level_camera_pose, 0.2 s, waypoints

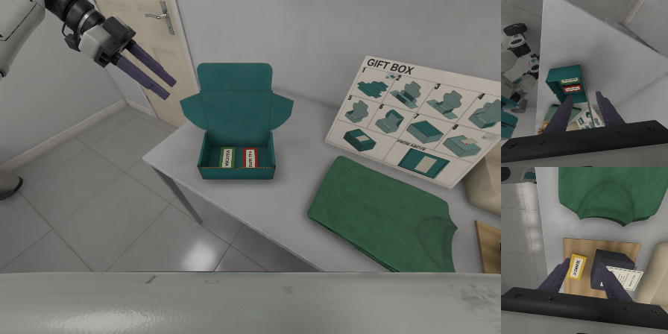R 582 360 -25, 13 99 -10, 59 1 81, 70. L -236 253 460, 62 79 -1, 1 0 100, 57. Base. Head 0 54. Camera 491, 0 81 58, 100 0 0
R646590244513599490559501581070 L441563365562579499501500600057 B500500500 E500500

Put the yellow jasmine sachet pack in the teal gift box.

R658592228513598488568500574070 L441563365561579500500500600057 B500500501 E499500
